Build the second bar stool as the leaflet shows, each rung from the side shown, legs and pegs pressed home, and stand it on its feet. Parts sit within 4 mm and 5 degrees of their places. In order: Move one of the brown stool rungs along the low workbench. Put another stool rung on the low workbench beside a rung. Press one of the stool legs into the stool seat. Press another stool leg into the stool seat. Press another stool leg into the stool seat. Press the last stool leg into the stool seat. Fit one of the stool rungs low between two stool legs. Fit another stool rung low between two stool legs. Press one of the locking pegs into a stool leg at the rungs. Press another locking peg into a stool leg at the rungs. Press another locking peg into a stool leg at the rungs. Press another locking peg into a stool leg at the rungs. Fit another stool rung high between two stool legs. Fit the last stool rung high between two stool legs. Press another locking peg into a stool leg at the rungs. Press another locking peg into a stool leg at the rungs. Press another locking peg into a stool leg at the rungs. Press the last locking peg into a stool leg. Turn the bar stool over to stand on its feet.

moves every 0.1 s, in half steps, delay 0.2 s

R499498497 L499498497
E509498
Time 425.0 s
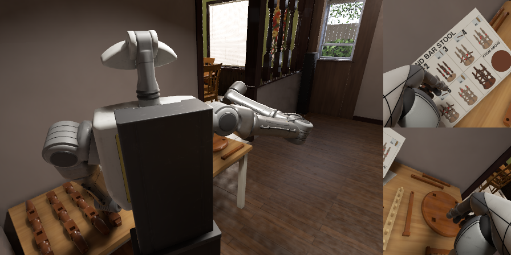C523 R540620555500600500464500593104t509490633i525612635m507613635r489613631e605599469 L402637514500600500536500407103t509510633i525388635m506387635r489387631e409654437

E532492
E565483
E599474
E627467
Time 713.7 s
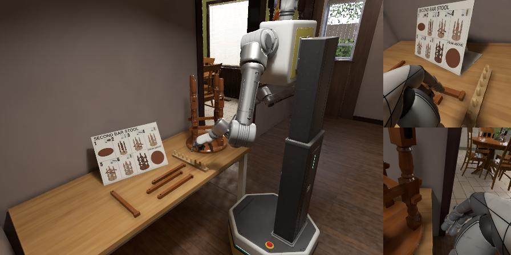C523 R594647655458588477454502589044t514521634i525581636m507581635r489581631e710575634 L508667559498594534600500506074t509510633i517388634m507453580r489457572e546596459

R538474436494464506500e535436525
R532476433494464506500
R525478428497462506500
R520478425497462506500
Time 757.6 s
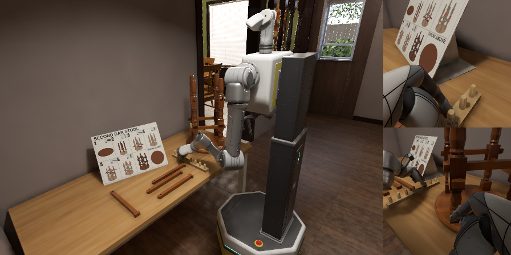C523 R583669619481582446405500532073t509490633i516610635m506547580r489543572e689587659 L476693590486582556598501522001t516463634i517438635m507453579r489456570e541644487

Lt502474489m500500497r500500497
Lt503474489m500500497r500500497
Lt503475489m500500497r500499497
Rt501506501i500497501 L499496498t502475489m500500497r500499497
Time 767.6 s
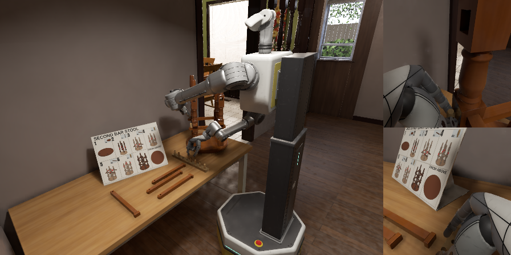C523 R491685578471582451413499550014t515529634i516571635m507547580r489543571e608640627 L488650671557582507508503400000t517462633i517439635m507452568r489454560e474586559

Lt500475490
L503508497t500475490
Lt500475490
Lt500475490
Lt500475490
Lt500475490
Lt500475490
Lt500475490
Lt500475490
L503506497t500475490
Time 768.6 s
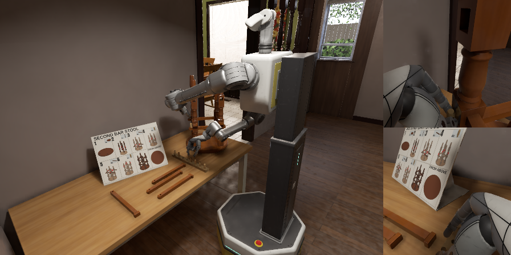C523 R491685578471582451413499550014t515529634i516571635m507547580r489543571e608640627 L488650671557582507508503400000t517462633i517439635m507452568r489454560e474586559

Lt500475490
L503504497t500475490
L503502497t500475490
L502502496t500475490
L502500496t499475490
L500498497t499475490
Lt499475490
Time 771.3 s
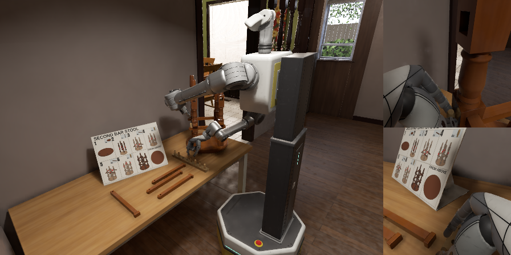C523 R491685578471582451413499550014t515529634i516571635m507547580r489543571e608640627 L488649670557582507508503400002t516463634i517437635m507452568r489454560e474586558

Lt500500499i500500499
Lt500501500i500500499
Lt499504500i499496500
L502496499t499507500i499492500m500501505r500502505
Lt499505500i499492500m500501504
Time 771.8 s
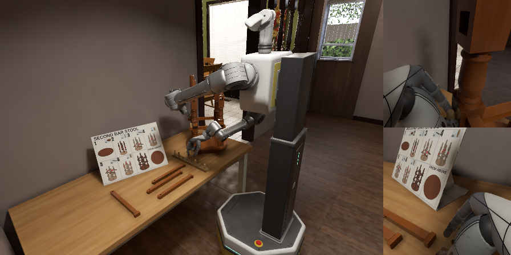C523 R491685578471582451413499550014t515529634i516571635m507547580r489543571e608640627 L488649670557582507508503400005t516465634i517436635m507452568r489454560e474586558

Li500496500m500501508r500501506
Lr500501506
Lm499499505r500501506
L500498497m499500502
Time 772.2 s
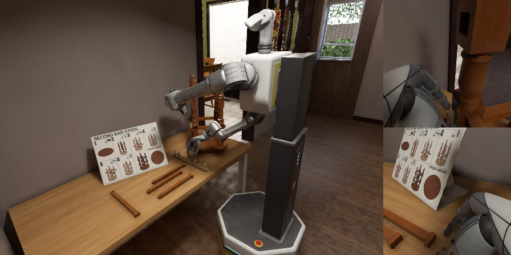C523 R491685578471582451413499550014t515529634i516571635m507547580r489543571e608640627 L488649670557582507508503400013t515470634i516428635m507453574r489455566e474586558

L496496498m500500502
L489490496m500500502
L479482496m500500502
L468474490m500500502
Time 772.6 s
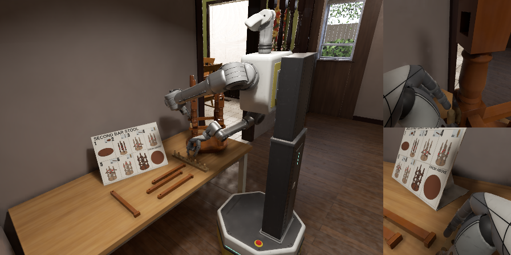C523 R491685578471582451413499550014t515529634i516571635m507547580r489543571e608640627 L487649670557582507508503400013t515470634i517428635m507453578r489457571e473585558

L460468476
L464468452497498500500
L477474424
L489480404497498500500e446484402
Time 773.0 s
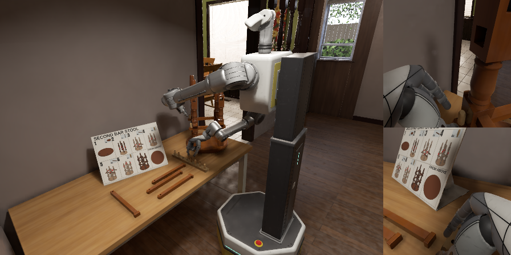C523 R491685579471582451413499550014t515529634i516571635m507547580r489543571e608640627 L480644667557582507508503400013t515470634i517428635m507453580r489457571e469582553

L493482395e451480398
L493482395497496500500
L493482400497494500500
L492482401499490498500
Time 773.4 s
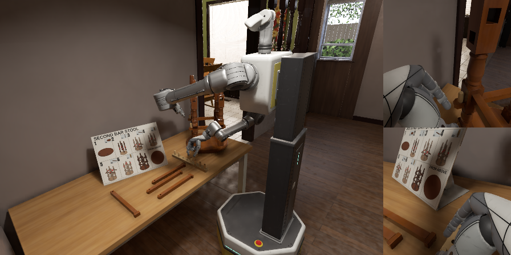C523 R491685578471582451413499550014t515529634i516571635m507547580r489543571e608640627 L477640648556582507510502401013t515470634i517428635m507453580r489457571e458578531

L489484401497486497500
L487484398499480498500
L490482395499474498500
L491476394499470498500
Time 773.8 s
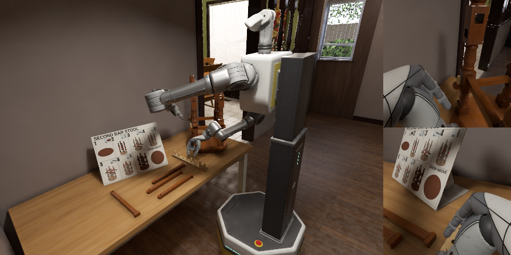C523 R491685578471582451413499550014t515529634i516571635m507547580r489543571e608640627 L473636625555582513522500402013t515470634i517428635m507453580r489457571e454573508

L493472395499466498500
L490472395499466498500
L490478395500466497500
L488484396502468499500
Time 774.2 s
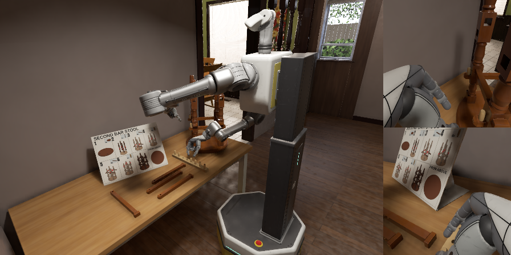C523 R491685578471582451413499550014t515529634i516571635m507547580r489543571e608640627 L471631606551583523541500409013t515470634i517428635m507453580r489457571e457570481

L488492402500468500500
L489500404499470498500
L488508402499472498500
R500502500 L485510396500472500500
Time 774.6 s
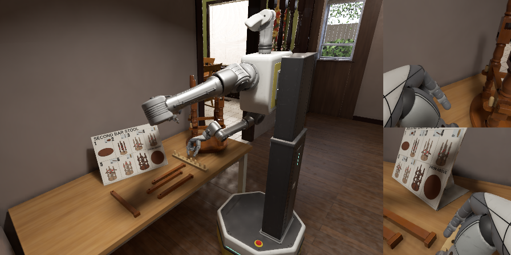C523 R491685578471582451413499550014t515529634i516571635m507547580r489543571e608640627 L467628585544583535561500421013t515470634i517428635m507453580r489457571e467570458

R500510497 L484512395500472500500
R500520497 L485512402500474500500
R502528499 L486510419500478500500
R503530500 L488510438500482500500
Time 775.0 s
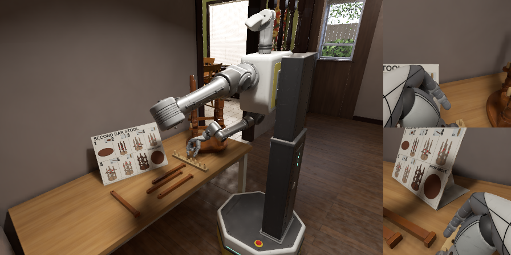C523 R491688578471582451413499549014t515529634i516571635m507547580r489543571e608641626 L463630562536582544577500436013t515470634i517428635m507453580r489457571e480566440

R503526500 L492508455500488500500
R503518500 L496506470500492500500
R501512502 L499502486
R501506502
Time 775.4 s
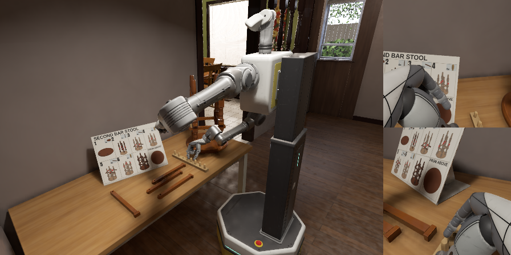C523 R491693578471582451413499549014t515529634i516571635m507547580r489543571e608641623 L461632552532582547583500444013t515470634i517428635m507453580r489457571e487564433

hold
R503498500
hold
hold
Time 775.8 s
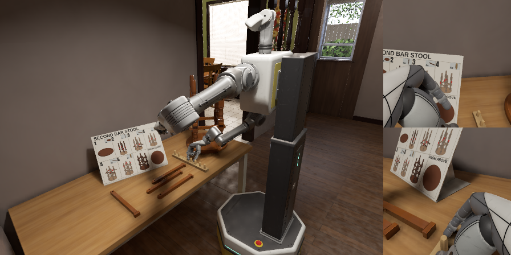C523 R491694578471582451413499550014t515529634i516571635m507547580r489543571e609642623 L460632552532582547583500445013t515470634i517428635m507453580r489457571e488564433

hold
hold
L504498502
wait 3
Rt501504500i500498500
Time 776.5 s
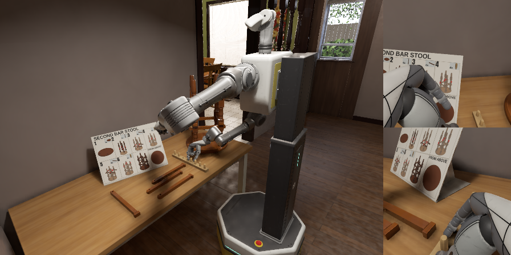C523 R491694578471582451413499550013t515530634i516571635m507547580r489543571e609642623 L461632552532582547583500445013t515470634i517428635m507453580r489457571e488564433

Rt501506500i500496500
hold
Rt500504500i500496500
Rt501504500i501496500
Ri501496500
Rt501504500i501496500
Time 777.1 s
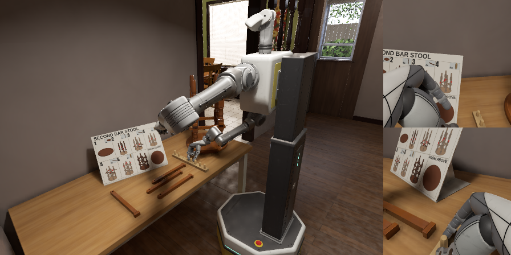C523 R491694578471582451413499550005t516536634i517567635m507547580r489543571e609642623 L461632552532582547583500445013t515470634i517428635m507453580r489457571e488564433

Rt500503499i500497499
Rt501513495i502487495m500500498r500501498
Rt503523490i504477490m500500496r500500497
Rt503527489i505474489r500500497
